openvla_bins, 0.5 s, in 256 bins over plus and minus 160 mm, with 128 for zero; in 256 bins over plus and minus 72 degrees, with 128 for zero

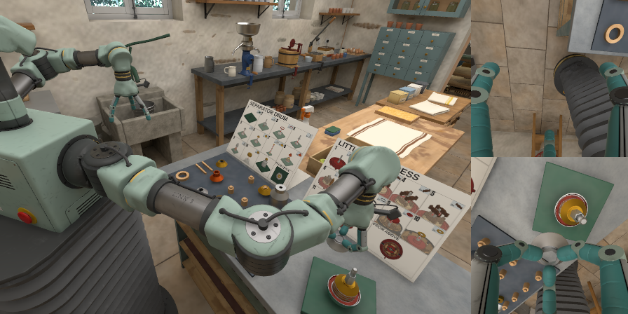R 270 213 616, -4 83 56, -65 40 -65, 22, tips 0 -19 132, 17 10 132, -16 9 132. L -448 -183 1017, -4 83 55, 96 19 -21, 142, tips 0 82 147, 71 -41 147, -71 -41 147. Base. Camera 1550, 4 -83 -55

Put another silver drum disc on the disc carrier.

141 152 109 128 127 127 13 128 128 128 128 128 128 128 128 128 128 128 128 128 128 128 255 128 128 128 128 128 128 128 128 128 128 128 128
